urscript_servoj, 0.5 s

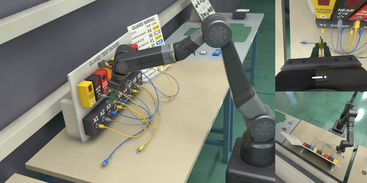R joints -21 31 67 -5 61 14, 659 141 229, 36 5 -93, 15 -99 0, 15. Torso joints 380. Base. Camera -36 1201 914, 42 -78 -46, -90 -42 -10
servoj([-0.3657, 0.5421, 1.1771, -0.0898, 1.0563, 0.2494])
rq_move(219)
set_torso([0.380])
set_base([0.000, 0.000, 0.0000])

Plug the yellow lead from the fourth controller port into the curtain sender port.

servoj([-0.3488, 0.6696, 1.0237, -0.1446, 1.0936, 0.3932])
rq_move(254)
set_base([0.000, 0.000, -0.0001])
